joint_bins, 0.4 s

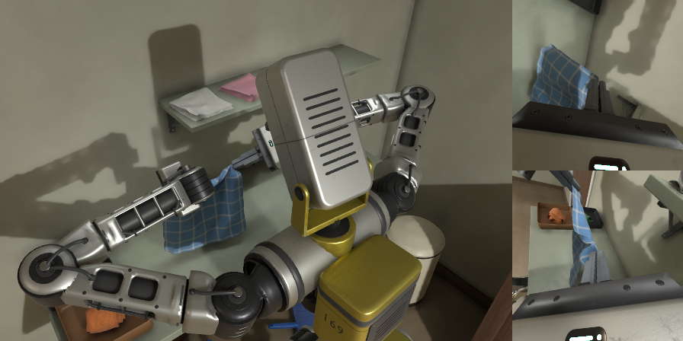R joints 131 63 -122 134 88 -19 166, 407 -70 268, 47 76 -45, 84 -22 50, 2. L joints 108 50 -82 140 62 -91 -3, 418 139 279, 79 -6 -61, 61 0 79, 2. Torso joints 323. Base. Camera -303 468 917, 61 -52 -60, -65 -76 0

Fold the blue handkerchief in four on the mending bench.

139 124 130 129 112 108 130 0 122 129 123 133 113 129 133 0 128 128 128 128
